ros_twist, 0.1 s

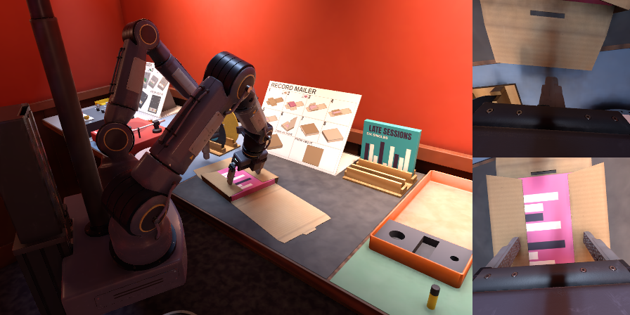R 452 106 39, -7 42 -90, 99 16 0, 109. L 393 338 36, 1 0 -100, -99 -17 -1, 0. Base. Camera 27 -864 623, 34 83 -43, 91 -41 -6

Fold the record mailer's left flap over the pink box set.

right_twist: {linear: {x: 0.000, y: 0.000, z: 0.000}, angular: {x: 0.00, y: 0.00, z: 0.00}}
right_gripper: {position: 0.110}
left_twist: {linear: {x: -0.001, y: -0.005, z: -0.042}, angular: {x: 0.00, y: 0.00, z: 0.00}}
left_gripper: {position: 0.000}
cmd_vel: {linear: {x: 0.000, y: 0.000}, angular: {z: 0.00}}
